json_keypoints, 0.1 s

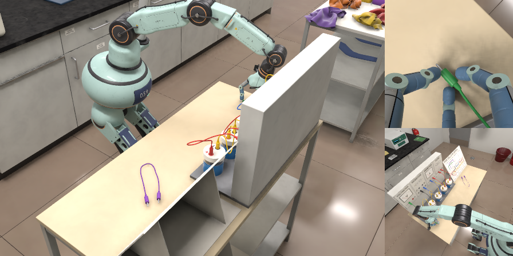R 529 73 18, -38 -7 -92, 92 4 -38, 25, tips 0 -21 146, 18 9 146, -18 11 147. Base. Camera 994 -1332 984, -36 70 -61, 88 48 2
{"arm": {"points": [574.2, 82.4, 129.1, 508.0, 72.5, 26.9, 550.0, 74.5, 9.6], "thumb": [0.0, -21.3, 146.2], "index": [17.6, 8.9, 145.9], "middle": [-18.2, 10.6, 146.6]}, "base": [0.0, 0.0, 0.000]}

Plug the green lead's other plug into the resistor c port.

{"arm": {"points": [573.8, 81.9, 125.9, 510.2, 71.9, 22.7, 546.4, 73.6, 7.7], "thumb": [0.0, -17.3, 147.2], "index": [14.6, 8.9, 146.9], "middle": [-15.2, 8.6, 146.6]}}
